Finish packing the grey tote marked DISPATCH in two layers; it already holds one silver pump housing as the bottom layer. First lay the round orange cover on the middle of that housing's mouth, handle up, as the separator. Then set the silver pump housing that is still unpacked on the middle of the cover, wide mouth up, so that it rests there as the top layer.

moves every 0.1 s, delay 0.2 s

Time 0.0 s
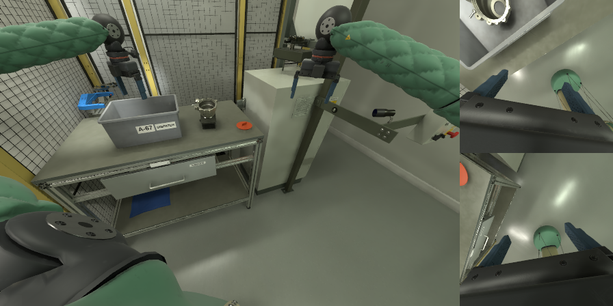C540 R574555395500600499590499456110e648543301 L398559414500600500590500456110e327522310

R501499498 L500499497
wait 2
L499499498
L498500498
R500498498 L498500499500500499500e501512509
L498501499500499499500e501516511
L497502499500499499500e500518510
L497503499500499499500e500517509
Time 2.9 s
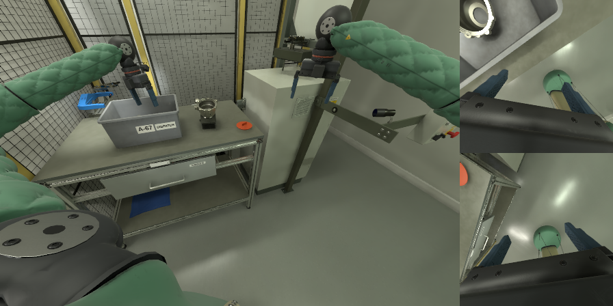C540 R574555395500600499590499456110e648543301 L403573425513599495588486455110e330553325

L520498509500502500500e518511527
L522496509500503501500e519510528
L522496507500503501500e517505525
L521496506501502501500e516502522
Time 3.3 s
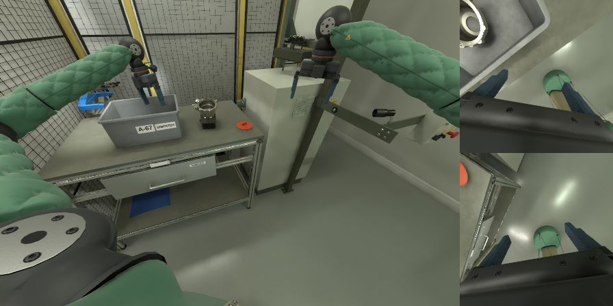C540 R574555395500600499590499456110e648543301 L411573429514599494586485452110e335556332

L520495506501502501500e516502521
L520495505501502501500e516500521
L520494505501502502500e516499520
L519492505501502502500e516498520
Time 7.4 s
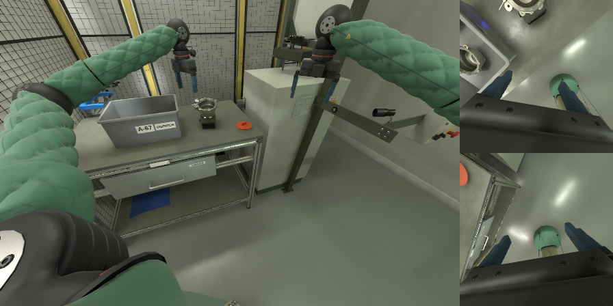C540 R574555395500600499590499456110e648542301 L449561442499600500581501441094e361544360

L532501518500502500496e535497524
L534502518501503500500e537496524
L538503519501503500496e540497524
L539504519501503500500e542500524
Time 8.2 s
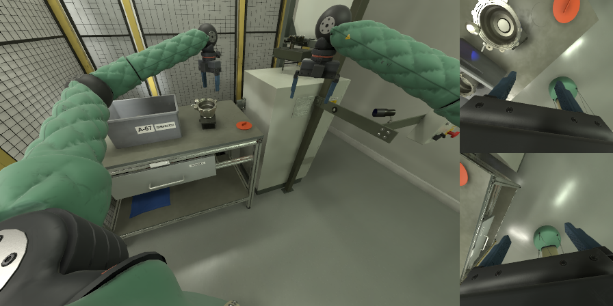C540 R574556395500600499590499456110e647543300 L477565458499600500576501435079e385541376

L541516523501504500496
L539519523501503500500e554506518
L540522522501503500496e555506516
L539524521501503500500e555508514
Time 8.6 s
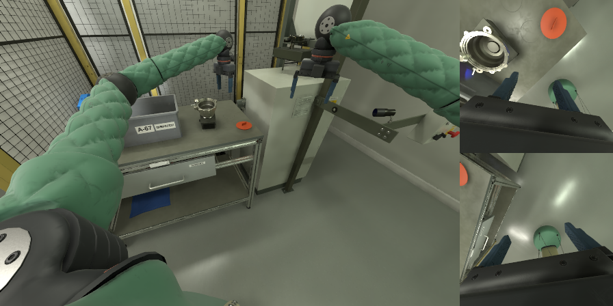C540 R573556395500600499590499456110e647542300 L494571468500600500573500432071e403542383

L536527520501504500496
L531531518
L525532516501503499496
L520533512501503499500
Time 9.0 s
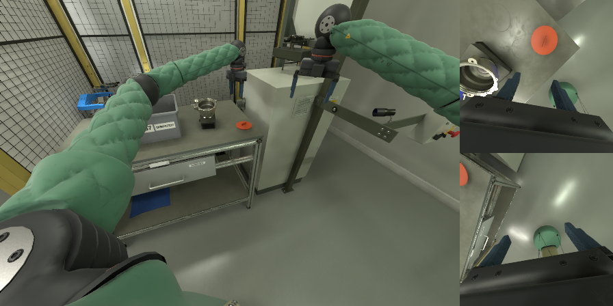C540 R573555394500600499590499456110e647542300 L510582478499600500570500428063e421544388

L516534509501503500497
L514536507501503500500
L513533505500503500496e533516502
L510533502500502500500
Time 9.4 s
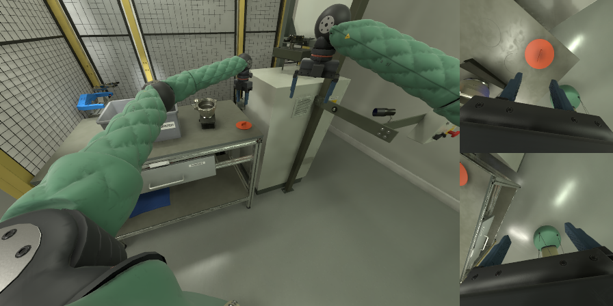C540 R573555394500600499590499456110e647542300 L519596484500600500567500425056e432551390

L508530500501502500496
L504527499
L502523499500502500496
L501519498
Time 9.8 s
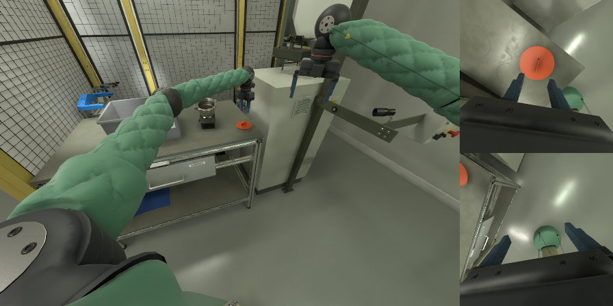C540 R573555394500600499590499456110e646542300 L523611486500600500564500423048e437557390

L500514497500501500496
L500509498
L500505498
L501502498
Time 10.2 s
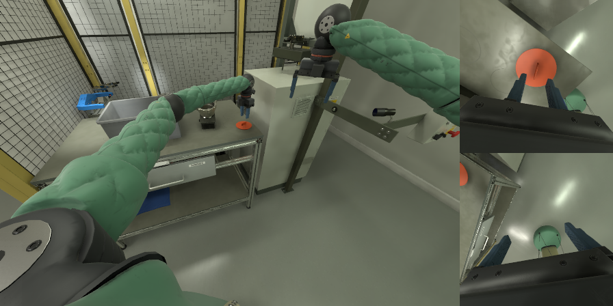C540 R573555394500600499590499456110e647542300 L523620486500600500562500422040e438561390

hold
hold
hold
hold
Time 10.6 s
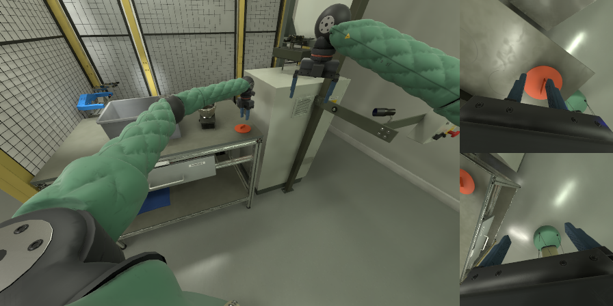C540 R573555394500600499590499456110e647542300 L523622486500600500562500422040e438563390

L499498496501500500497
L498499493501500500495
L497500488
L497501484500499500500e502504501
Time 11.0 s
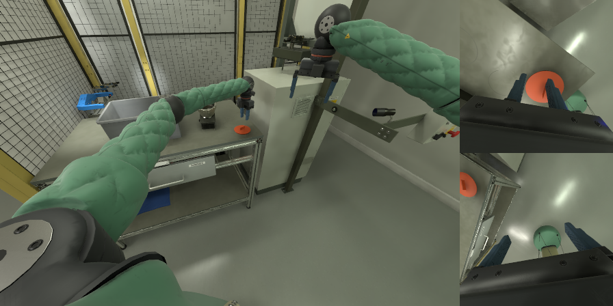C540 R573555394500600499590499456110e646542300 L523622486500600500562500422037e437563390

L497504481e497505499
L496507481500499500496e496506499
L497512485499499500500e501511498
L497516489499499500497
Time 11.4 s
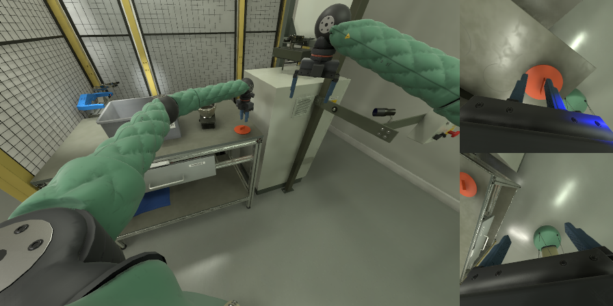C540 R573555394500600499590499456110e647542300 L522623480500600501563501422035e431563390

L499517494500499500500
L501515497500499500500
L501510499
L501506499
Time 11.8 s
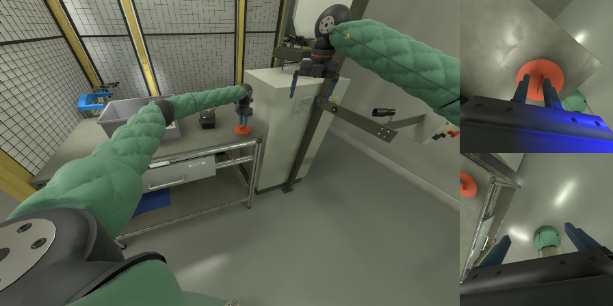C540 R573555395500600499590499456110e647542300 L521630476500600500564500423028e427566389

hold
L500499498500500500497
L500498498500500500497
hold
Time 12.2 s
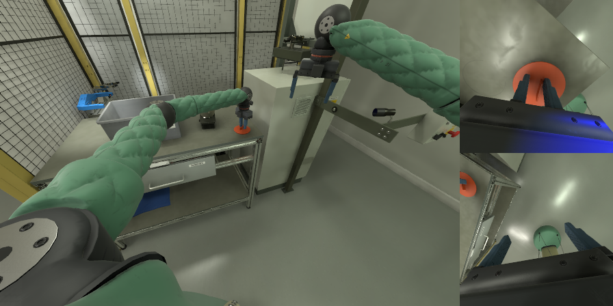C540 R573555394500600499590499456110e647542300 L521634476500600500564500423028e428568389

hold
hold
L499497495501499500500
L497496490
L496497488
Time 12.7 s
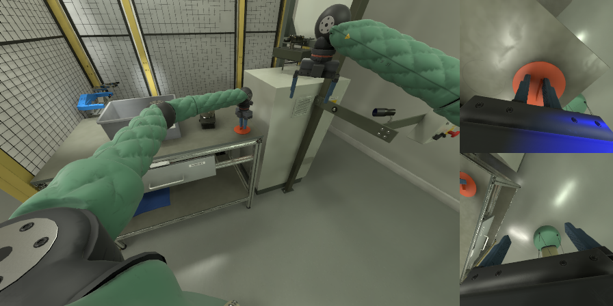C540 R573555394500600499590499456110e647542300 L521634476500600500564500423025e428568389

L497497489
L498498493
hold
hold
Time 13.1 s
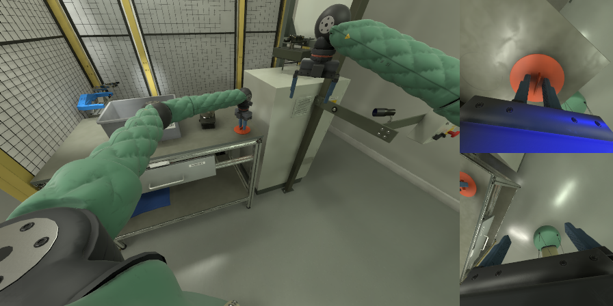C540 R573555394500600499590499456110e647542300 L519634473500600501565501424025e424568388

hold
hold
hold
hold
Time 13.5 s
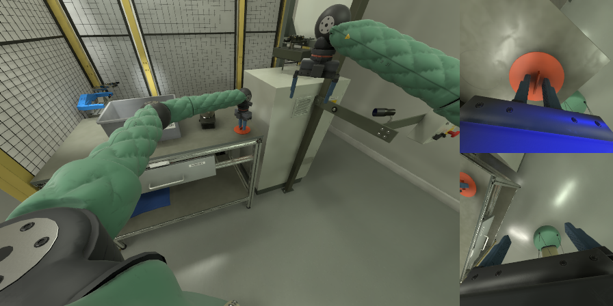C540 R573555394500600499590499456110e647542300 L519634472500600500565501424025e423568388

L500497499
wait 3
L500498498500500500475
hold
hold
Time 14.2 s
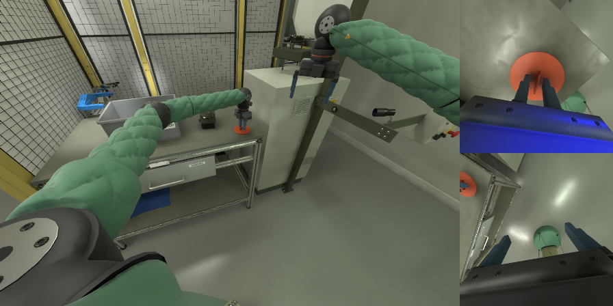C540 R573555394500600499590499456110e647542300 L519634472500600500565500424025e423568388

L501498499
hold
hold
hold
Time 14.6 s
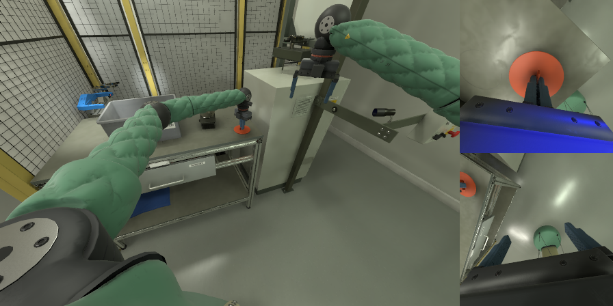C540 R573555394500600499590499456110e647542300 L519634472500600500565500424003e423568388

L500497498
L500495498
L500492498
L500488498
L500485498
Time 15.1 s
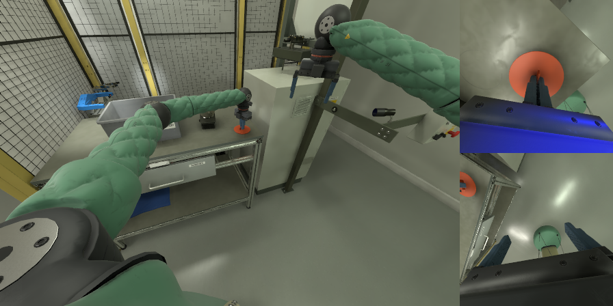C540 R573555394500600499590499456110e647542300 L519633472500600500565500424003e423568388

L499482498e512496503
L499479498e510492502
L499476497
L499472498
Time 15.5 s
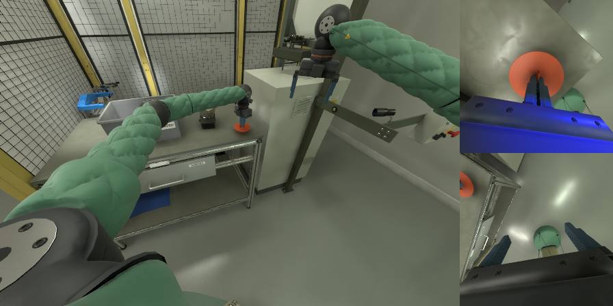C540 R573555394500600499590499456110e647542300 L519628472500600500565500424003e422566388

L499472498
L499469499
L498466499
L495464499
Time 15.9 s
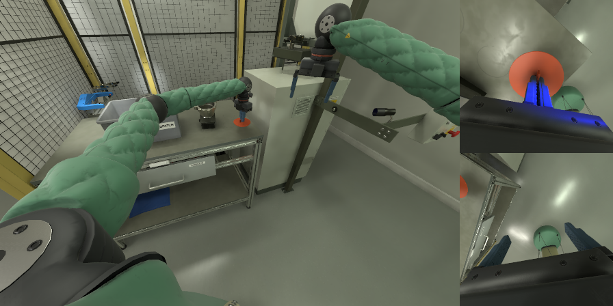C540 R573555394500600499590499456110e647542300 L518618472500600500565500424003e421561388

L493463499e507487501
L490460497e505485502
Re496501504 L488459496e503485500
L485460495e501487500
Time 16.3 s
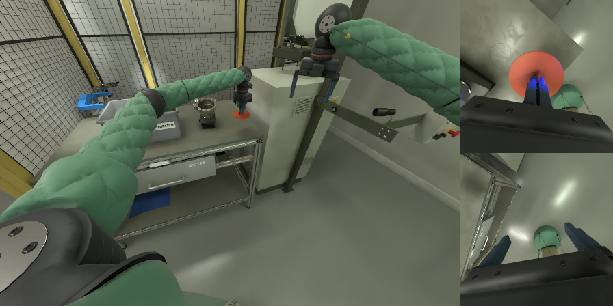C540 R573555394500600499590499456110e647542300 L517604472500600500565500424003e420555388

L482458495
L477459496
L473462496
L467466495
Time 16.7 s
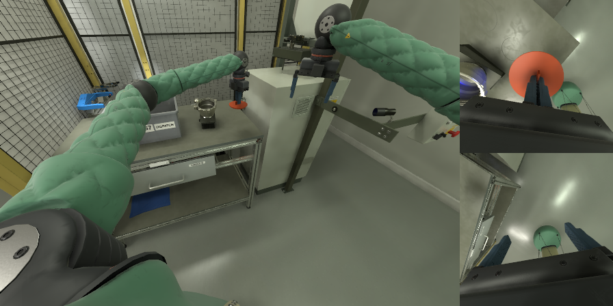C540 R573555394500600499590499456110e647541300 L511590471500600501565501424003e415548387

L461469494e482491494
L457472495e480492493
L456475495e482494494
L452479495e479496492
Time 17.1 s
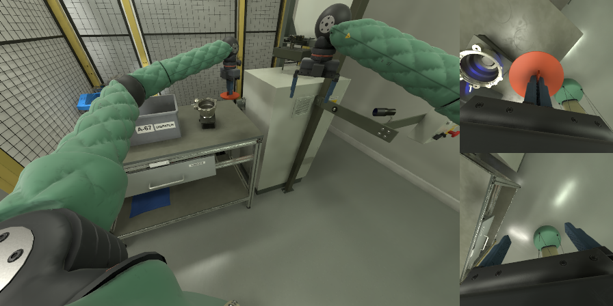C540 R573555394500600499590499456110e647542300 L497574469500600501565501424003e405543384

L450480495
L447484495
L447487495
L448491496
